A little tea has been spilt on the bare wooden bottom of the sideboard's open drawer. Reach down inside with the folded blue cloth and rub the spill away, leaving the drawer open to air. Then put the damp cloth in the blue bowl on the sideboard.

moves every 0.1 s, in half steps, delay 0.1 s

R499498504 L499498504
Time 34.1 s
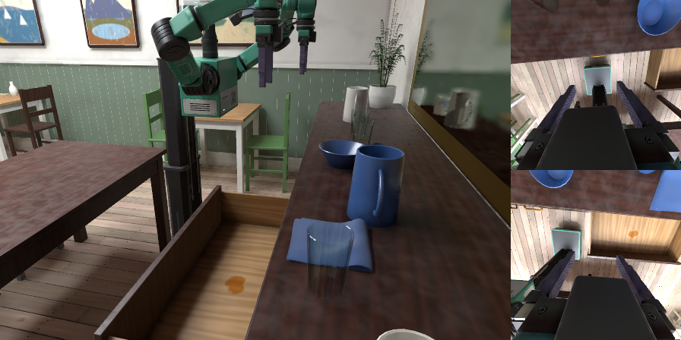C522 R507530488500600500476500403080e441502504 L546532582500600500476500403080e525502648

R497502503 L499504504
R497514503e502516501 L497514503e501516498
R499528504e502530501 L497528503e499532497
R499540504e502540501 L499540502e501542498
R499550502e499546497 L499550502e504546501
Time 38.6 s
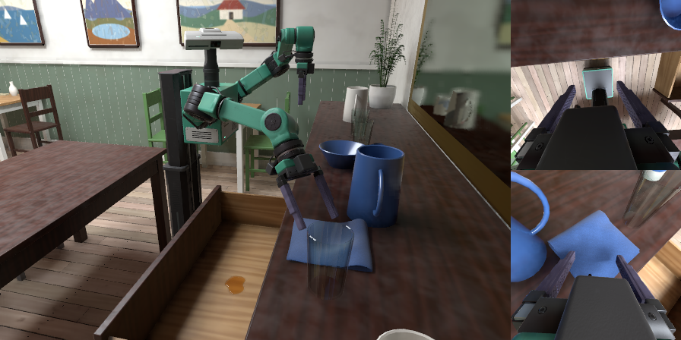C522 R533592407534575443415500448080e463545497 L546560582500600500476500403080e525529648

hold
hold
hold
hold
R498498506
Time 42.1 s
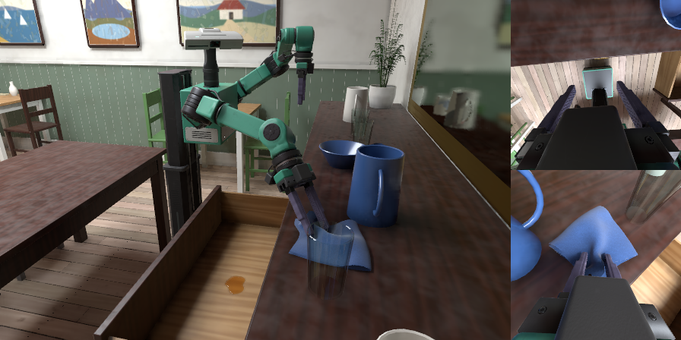C522 R533597407536573442415500448032e460546496 L545560582500600500476500403080e525529647

hold
R497508503502500501492
hold
R497510501502502501492
hold
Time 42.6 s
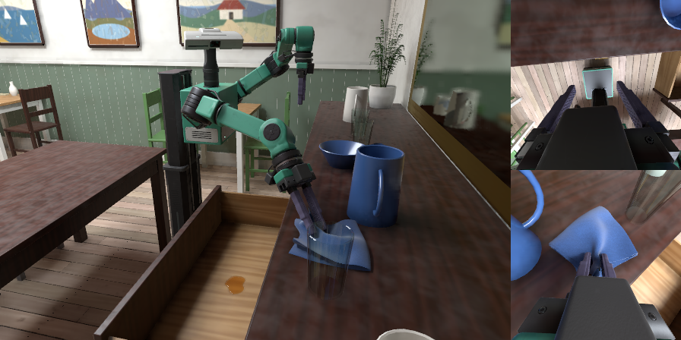C522 R533597407535573442414500448012e460546496 L545560582500600500476500403080e525529647

R497508503504500501495
hold
R497508501501500503495
R495510502
hold
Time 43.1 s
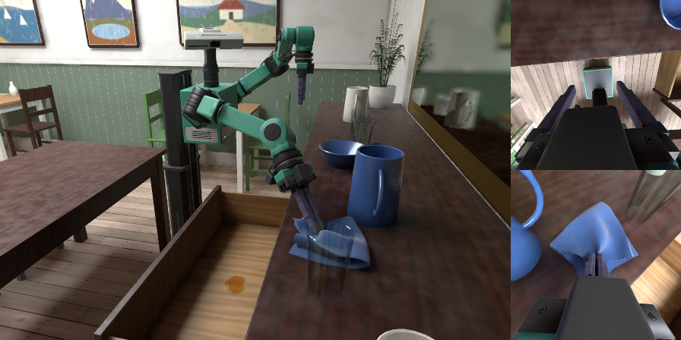C522 R533597408535573442415500448003e461546497 L545560582500600500476500403080e525529647

hold
R497508501502500501500
hold
hold
hold
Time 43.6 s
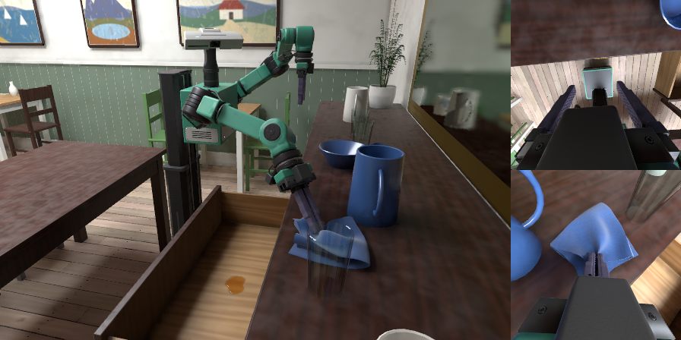C522 R533597408535573442415500448003e461546497 L545560582500600500476500403080e525529647

hold
R492490505502502501500
R488468508503504499500
R485442511501506496500
R483422517502506494500
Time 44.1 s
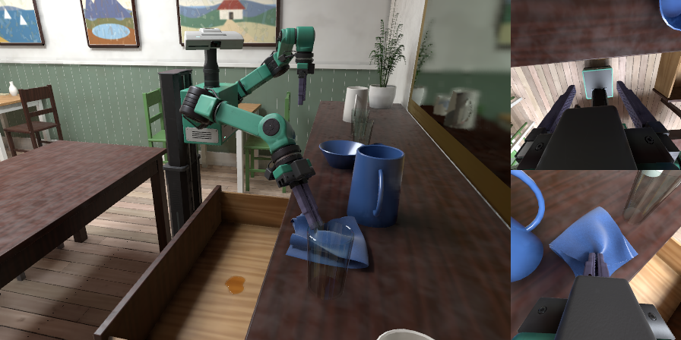C522 R531591408535574442413502450003e457544497 L546560582500600501476500403080e525529647

R481408523504506495500
R480400525504508495500
R478400524506512496500
R474408529508514497500
R467430543515518499500
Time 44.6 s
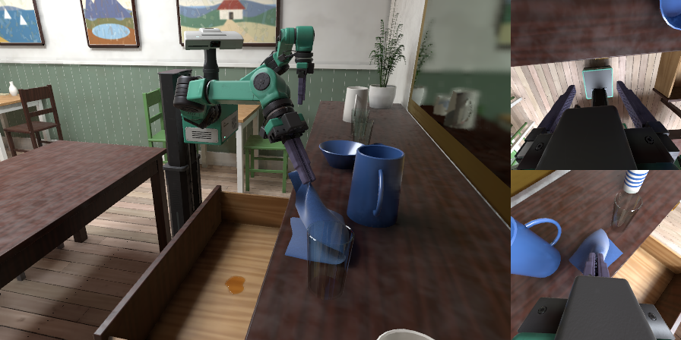C522 R526565414534575443409509458003e453536499 L546560582500600500476500403080e525529648

R457454557522522504500
R456478565525522507500
R456494567528522511500
R456502567528522511500
R456504567528522511500
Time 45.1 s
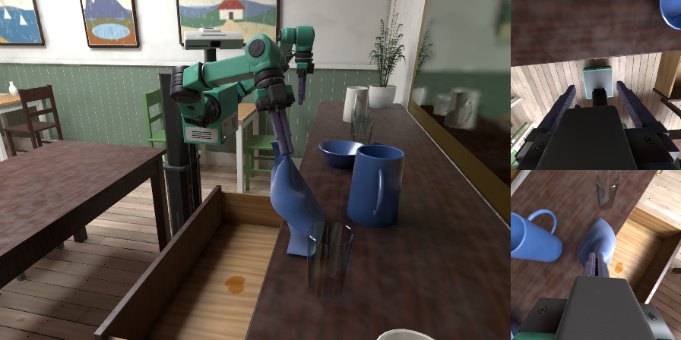C522 R516559428520587454403510478003e450532502 L545560582500600500476500403080e525529648

R454506566529522513500
R453508568529522513500e498484512
R455518568528522511500
R456530565526522510500
R466560551522518508500
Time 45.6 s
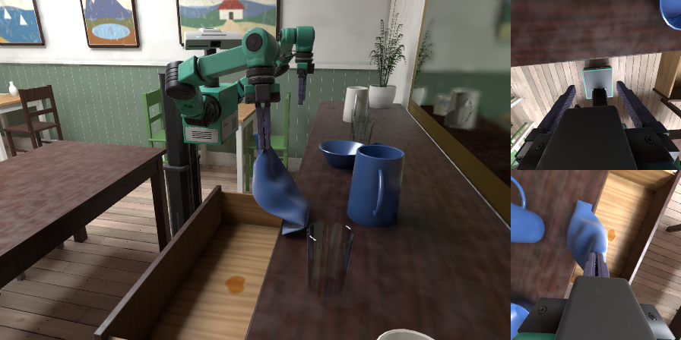C522 R504563445504597475400504500003e446529503 L546560582500600500476500403080e525529648

R478588536519510505500
R488600525514504503500
R496600518508502501500
R497598518506502500500e479540488
R495598519504500500500e481528493
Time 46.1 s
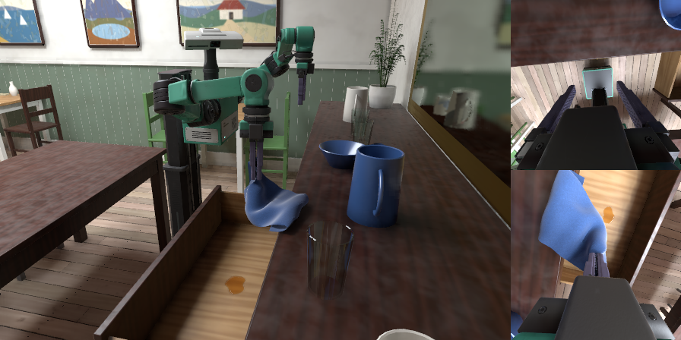C522 R500588453499599488400500507003e438540499 L546560582500600500476500403080e525529647

R490598520504500500500e482518497
R490598522504500500500
R489598524504500500500
R489594524505500498500
R487586523
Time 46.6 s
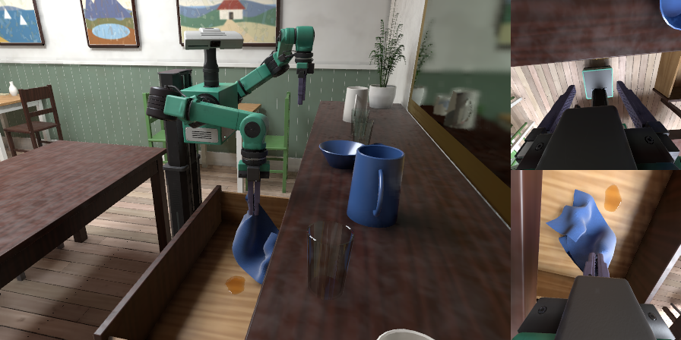C522 R498619459499600493400500507003e433545498 L546560582500600500476500403080e525529648

R488576521503500499500
R488564519
R489554517502500501500
R491542514
R494530511501500498500
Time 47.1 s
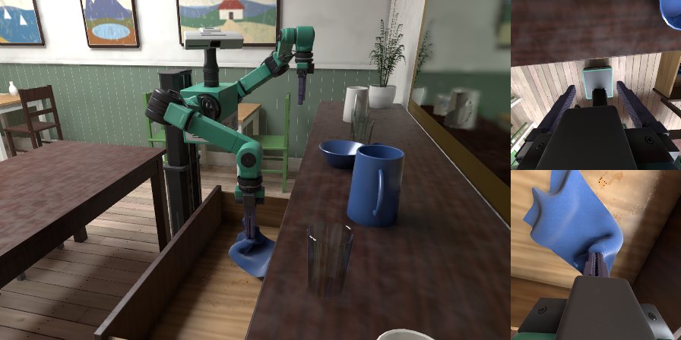C522 R495636463499600495400499507003e434547497 L546560582500600500476500403080e525529648

R496514505501500498500
R497502503
hold
hold
R499498502
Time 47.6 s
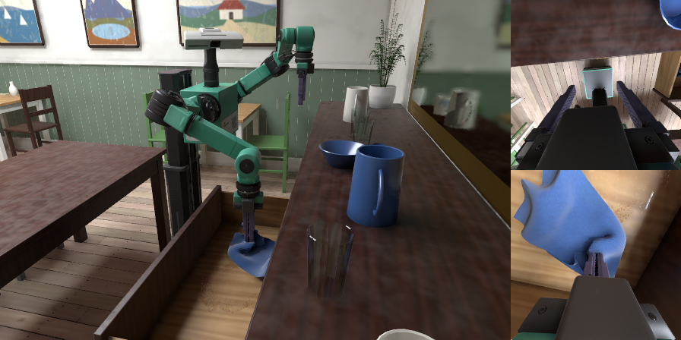C522 R495639463500600495400500507003e434547497 L546560582500600500476500403080e525529648

hold
hold
hold
hold
hold
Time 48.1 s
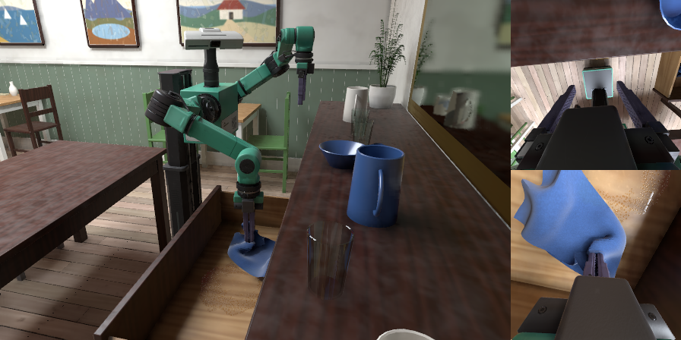C522 R495639463500600495400500507003e434547497 L546560582500600500476500403080e525529648

hold
hold
hold
hold
hold
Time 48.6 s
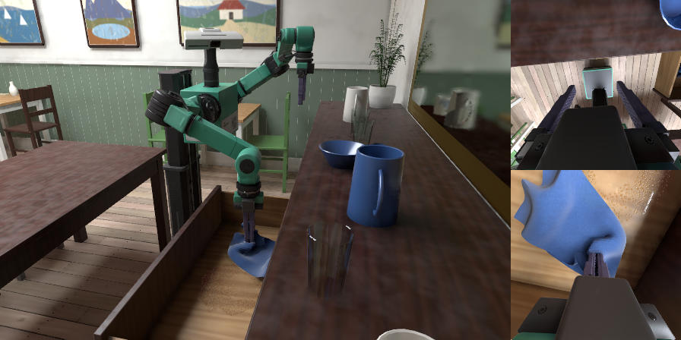C522 R495639463500600495400500507003e434547497 L546560582500600500476500403080e525529648

hold
hold
hold
hold
hold
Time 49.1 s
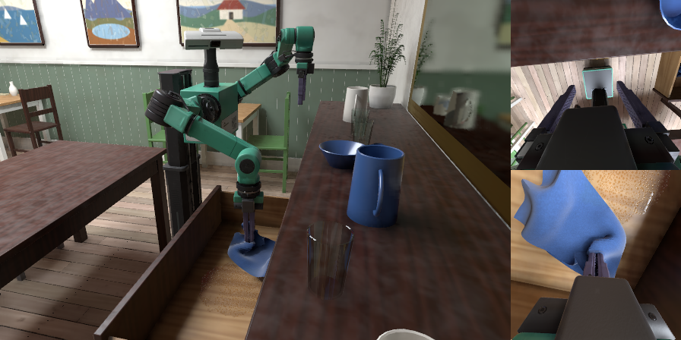C522 R495639463500600495400500507003e434547497 L546560582500600500476500403080e525529648

hold
hold
hold
hold
hold
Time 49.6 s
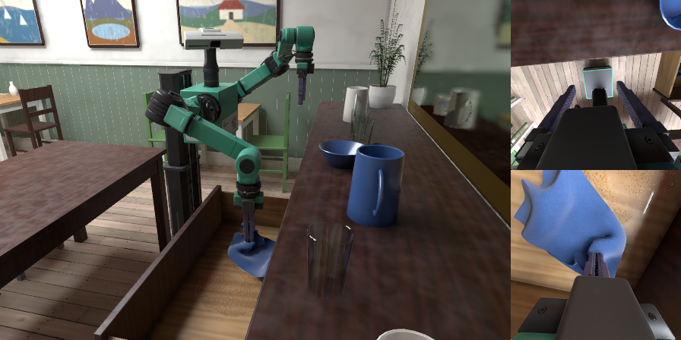C522 R495639463500600495400500507003e434547497 L546560582500600500476500403080e525529648

hold
hold
hold
hold
hold
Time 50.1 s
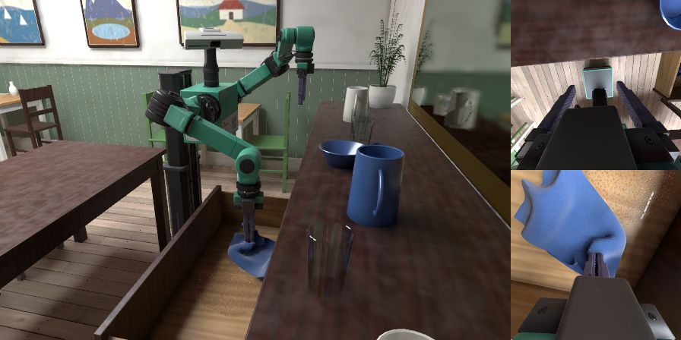C522 R495639463500600495400500507003e434547497 L546560582500600500476500403080e525529648

hold
hold
hold
hold
hold
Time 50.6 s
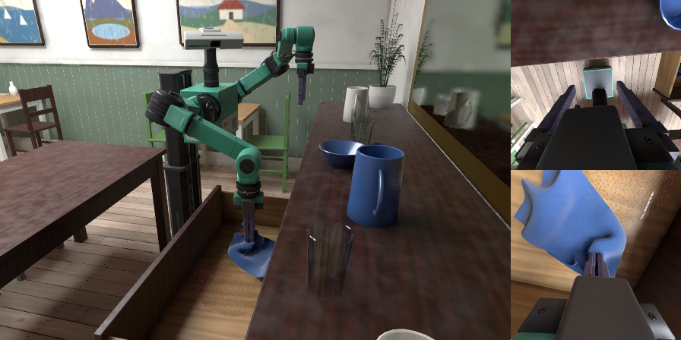C522 R495639463500600495400500507003e434547497 L546560582500600500476500403080e525529648

hold
hold
hold
hold
hold
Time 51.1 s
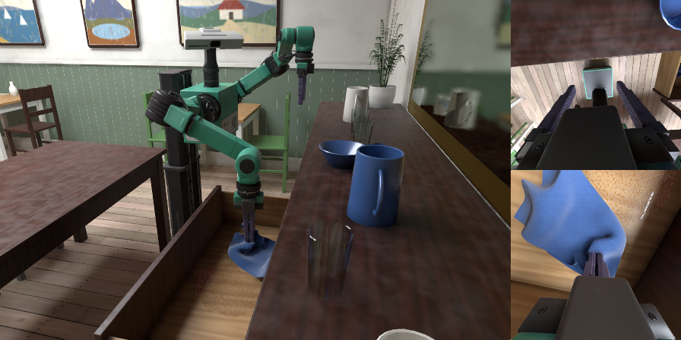C522 R495639463500600495400500507003e434547497 L546560582500600500476500403080e525529648

hold
hold
hold
hold
hold
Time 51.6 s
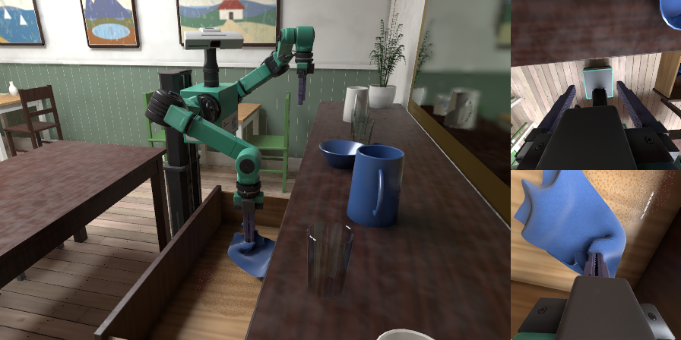C522 R495639463500600495400500507003e434547497 L546560582500600500476500403080e525529648

hold
hold
hold
hold
hold
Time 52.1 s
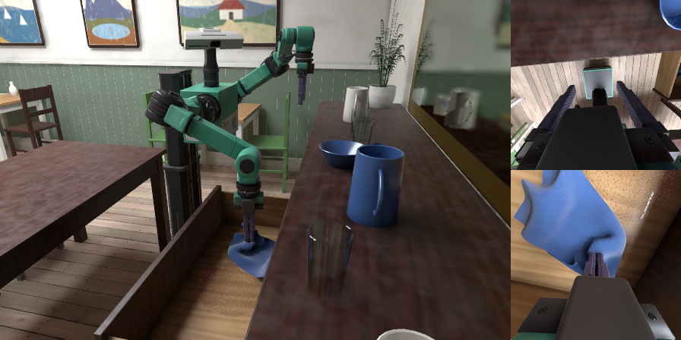C522 R495639463500600495400500507003e434547497 L546560582500600500476500403080e525529648

hold
hold
hold
hold
hold
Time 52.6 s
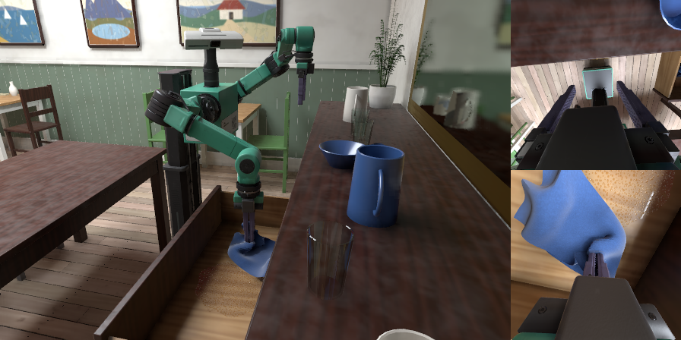C522 R495639463500600495400500507003e434547497 L546560582500600500476500403080e525529648

hold
hold
hold
hold
hold
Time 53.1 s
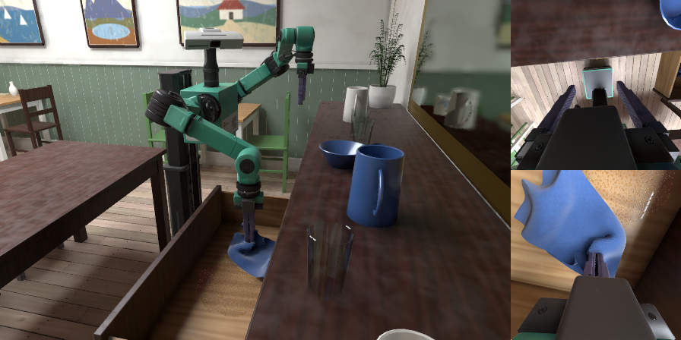C522 R495639463500600495400500507003e434547497 L546560582500600500476500403080e525529648

hold
hold
hold
R498502499
R498512493498500499500
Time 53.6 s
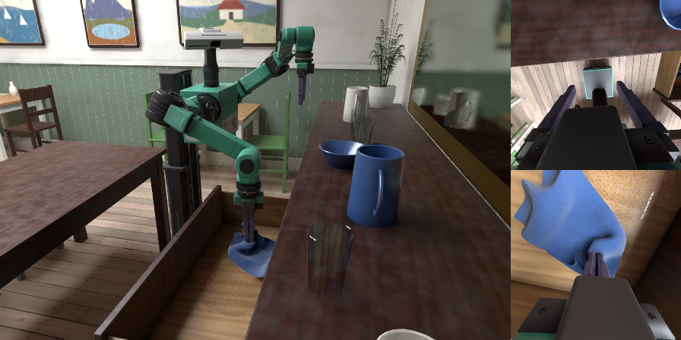C522 R495639463500600495400500507003e434548497 L546560582500600500476500403080e525529648

R499520487496500500500
R501514479494500500500
R502506471493500497500
R500504466489500496500
R500500460486500497500
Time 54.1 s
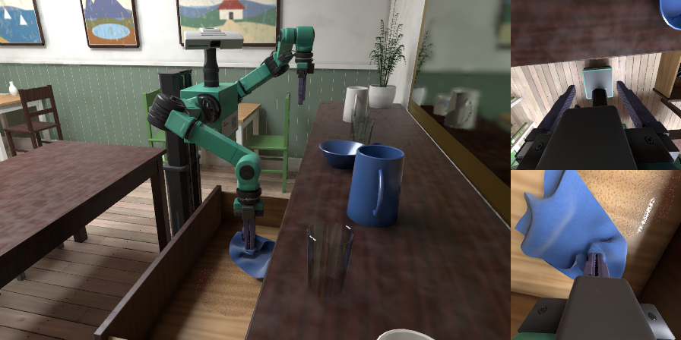C522 R495642457501600491400502507003e435551496 L546560582500600500476500403080e525529648

R501496451484500498500
R499498446484502498500
R494496442482502497500
R491494439482500497500
R487494439483500500500
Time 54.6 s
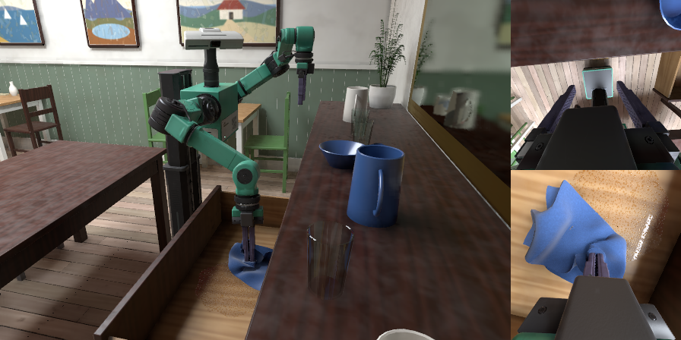C522 R495642441503597475400505507003e436554495 L546560582500600500476500403080e525529648

R483492438483502500500
R483494438482502502500
R484498436482500502500
R484500436483500500500
R482502435483502500500
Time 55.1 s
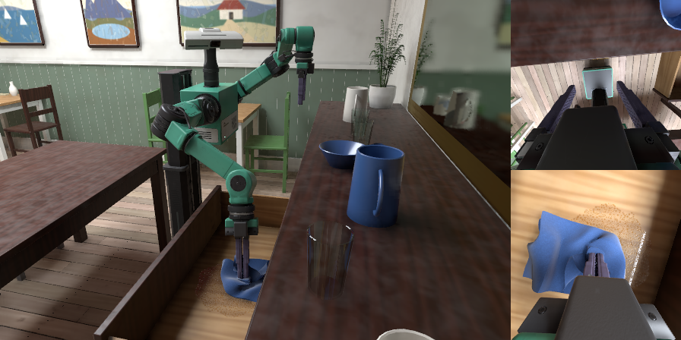C522 R491641424502592462400505506003e438558494 L546560582500600500476500403080e525529648

R482502435482502502500
R482500435482500502500
R481492442483500500500
R478486451487500501500
R472484462490502505500
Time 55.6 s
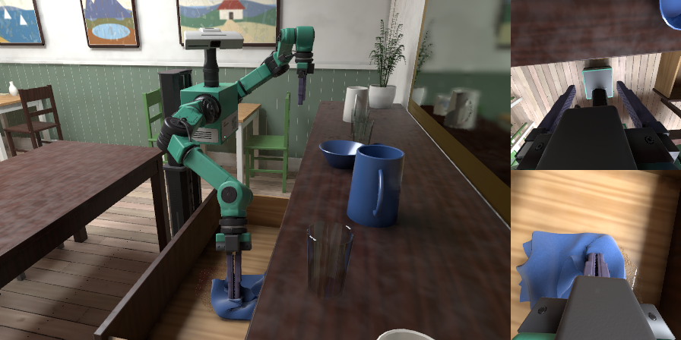C522 R485641406500586448400504506003e441568494 L546560582500600500476500403080e525529648

R462488475495502509500
R450494492502500511500
R440498505508500514500
R439500515511500515500
R446502524517502513500
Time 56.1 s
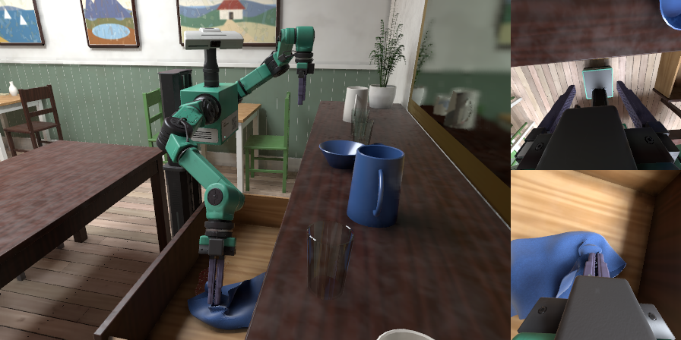C522 R474640402492586450400495506003e440567494 L546560582500600500476500403080e525529648

R467502537518502509500
R485502550517502506500
R499502559518502503500
R509502566517502500500
R513504567517502500500
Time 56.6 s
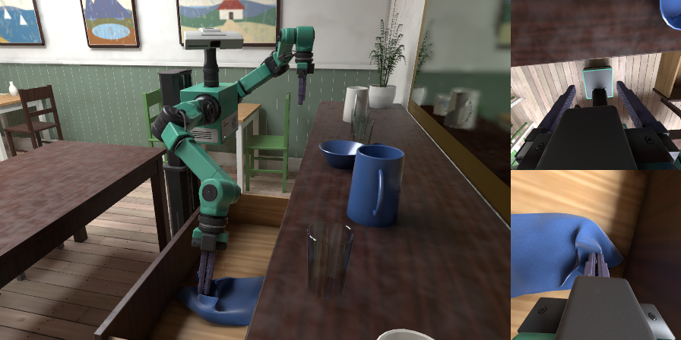C522 R469641416486593465401488506003e438557494 L546560582500600500476500403080e525529648

R515504568518502498500
R515504568518502498500
R513506567517502500500
R513508567517502500500
R513508567518502498500
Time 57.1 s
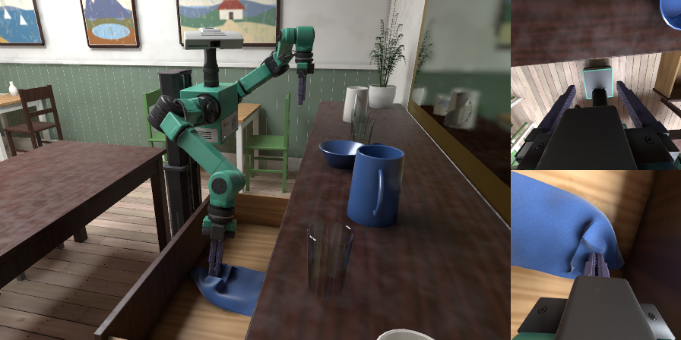C522 R473643434486597480401487506003e436551496 L545560582500600500476500403080e525529648

R515506568516502497500
R520508567516502497500
R525508563516502497500
R531508559515502495500
R533508553511502493500
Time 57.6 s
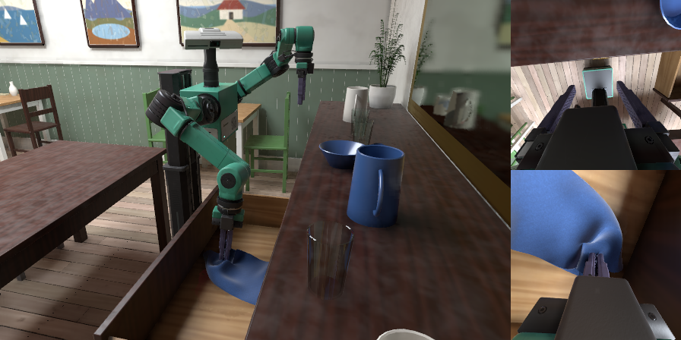C522 R479643450489599492401489507003e435548496 L545560582500600500476500403080e525529648

R532508546507500494500
R525508535505500493500
R519506524504500495500
R510506512
R504506506
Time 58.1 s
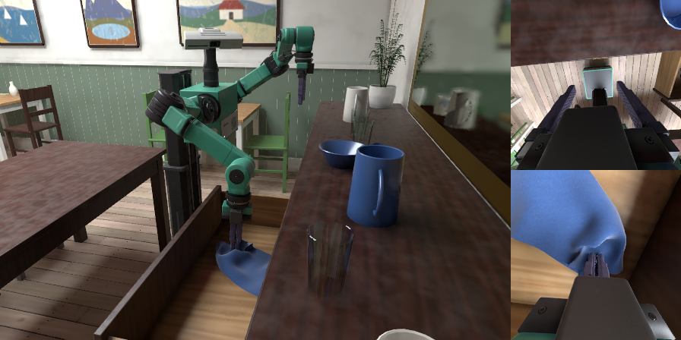C522 R485643458492600496401493507003e435548497 L545560582500600500476500403080e525529647

hold
hold
R503486503499498497500
R503464503497496497500
R501440503495496496500
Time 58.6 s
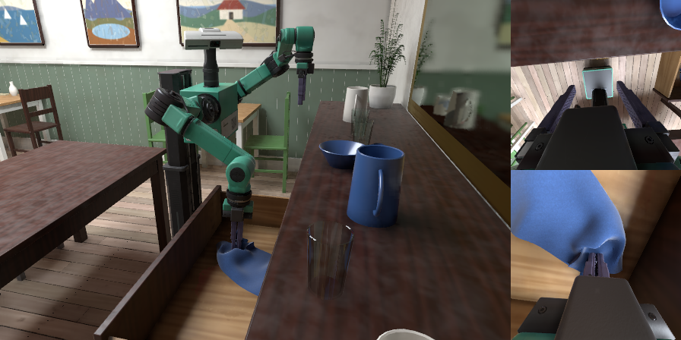C522 R486641458494600495400494506003e434547497 L546560582500600500476500403080e525529648

R500420504493496495500
R502404507494496493500
R502396505494494493500
R503396503494494493500
R504396501493494495500
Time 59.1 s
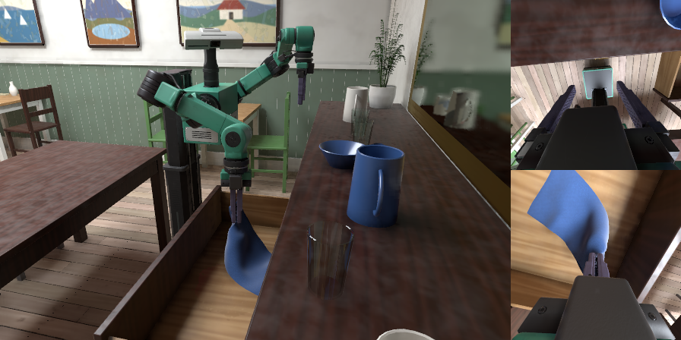C522 R486615459500599488400500501003e426533506 L545560582500600500476500403080e525529648

R506396502491494495500
R507394505492494493500
R508394507494492493500
R507394509494492493500
R513394511495492492500e500486513
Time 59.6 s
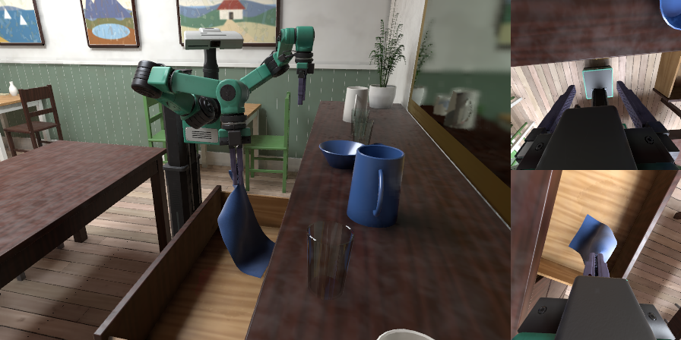C522 R489586460507598480400506494003e421528512 L545560582500600500476500403080e525529648

R520396516497490492500e508486507
R528400521497488492500e515488501
R533404525499488491500e520488499
R533406525500486489500e523484500
R533404525500486489500
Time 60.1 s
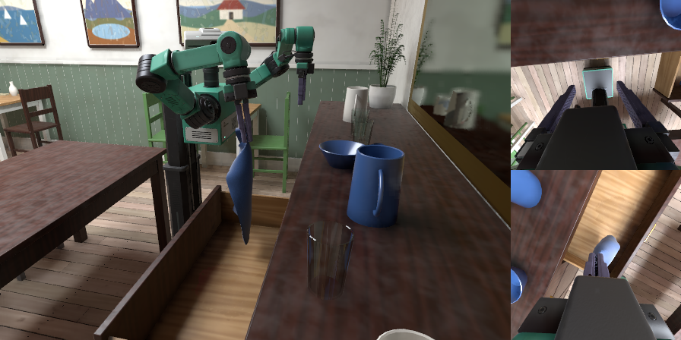C522 R497558465517596480402514483003e425524513 L546560582500600500476500403080e525529647

R536404529500486489500
R538406529498486489500
R541406528498486489500
R543408529498486489500e555476508
R552418537499486487500e555480508
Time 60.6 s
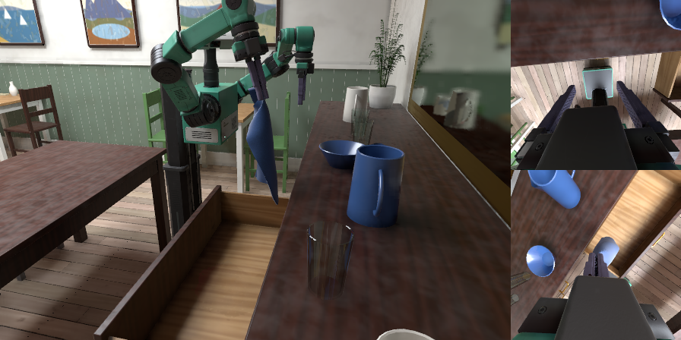C522 R508532473529594482407523470003e437517516 L546560582500600500476500403080e525529648

R565432544499486485500e555484508
R577450550500486483500e551492502
R584466555501488481500e543498499
R587476558501490481500e538502495
R588482561503490482500e535502498
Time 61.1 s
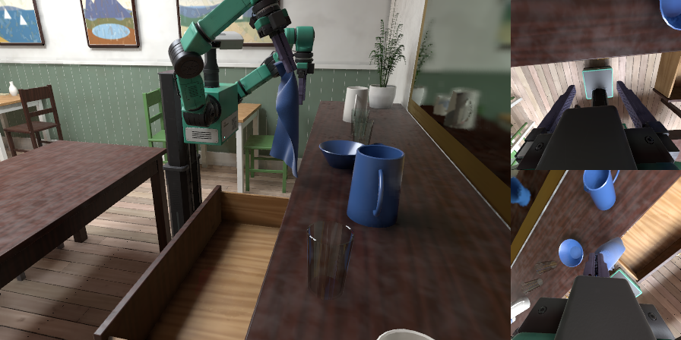C522 R529520487544589487416535459003e450515517 L546560582500600500476500403080e525529647

R590486562503488480500e537504497
R590488562501488479500e540510496
R587486563501490479500e544510497
R584484562503490482500e544506504
R575486556503490482500e542506503
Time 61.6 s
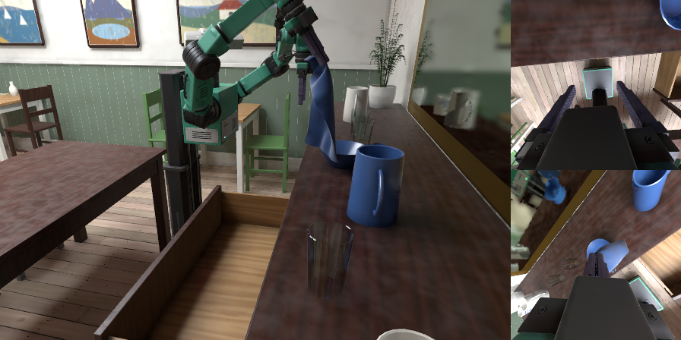C522 R554517503559581494427549452003e462516517 L546560582500600500476500403080e525529647

R566488551502492484500e537508505
R557488543501492485500e534508506
R547488535500494487500e531506508
R535492526499496491500e525506507
R525496520500496494500
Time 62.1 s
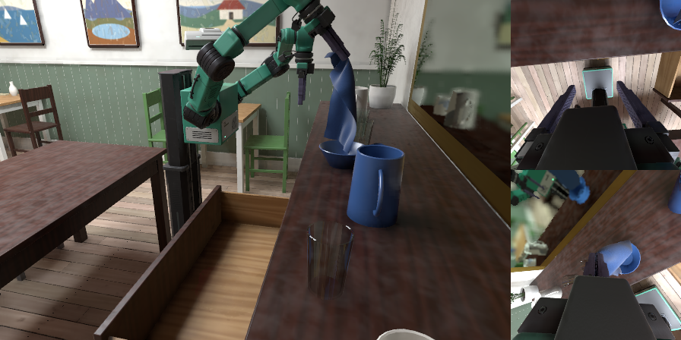C522 R568514513567574499436557449003e470517519 L546560582500600500476500403080e525529647

R512496513
hold
hold
hold
hold
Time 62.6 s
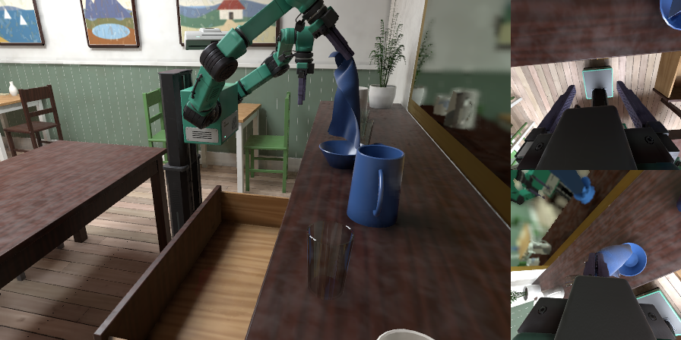C522 R571514515568573500438559448003e472517520 L545560582500600500476500403080e525529647

hold
R497500501
hold
hold
hold
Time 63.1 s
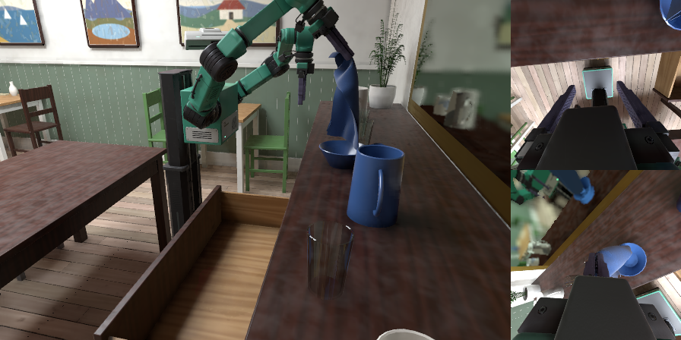C522 R571514515568573500438558448003e472517520 L546560582500600500476500403080e525529647

hold
hold
hold
hold
hold
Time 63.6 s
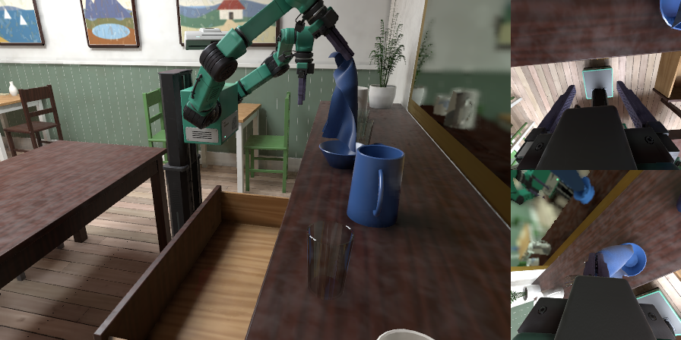C522 R571514515568573500438558448003e472517520 L546560582500600500476500403080e525529647

hold
hold
hold
hold
hold
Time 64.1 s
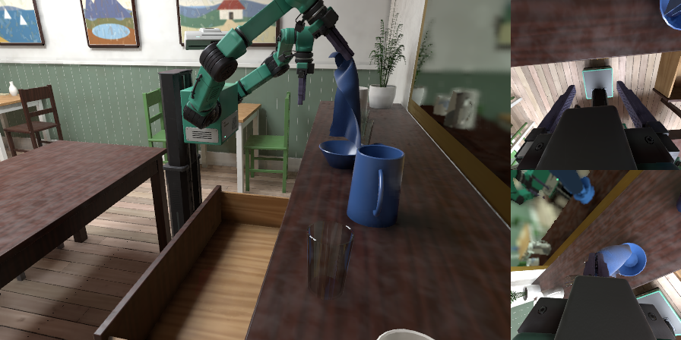C522 R571514515568573500438558448003e472517520 L546560582500600500476500403080e525529647

hold
hold
hold
hold
hold
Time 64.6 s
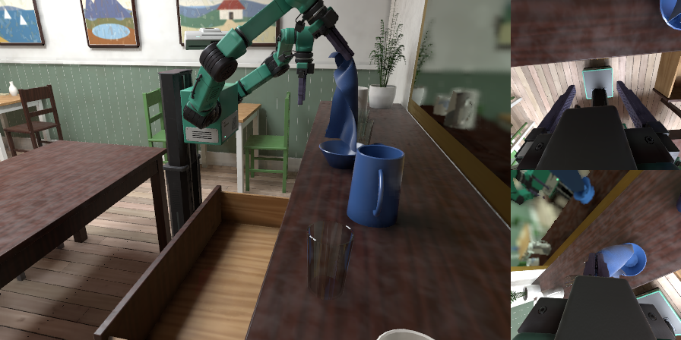C522 R571514515568573500438558448003e472517520 L546560582500600500476500403080e525529647

hold
hold
hold
hold
hold
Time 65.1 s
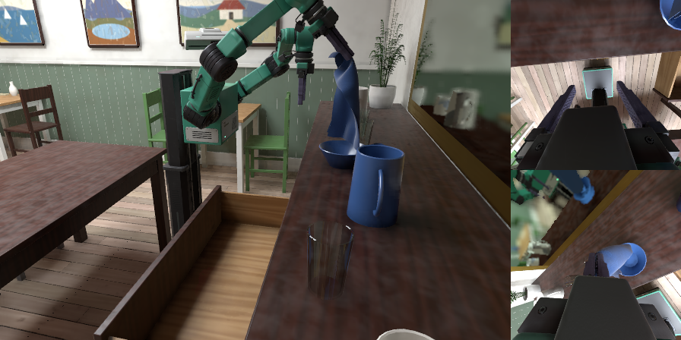C522 R571514515568573500438558448003e472517520 L546560582500600500476500403080e525529647

hold
hold
hold
hold
hold
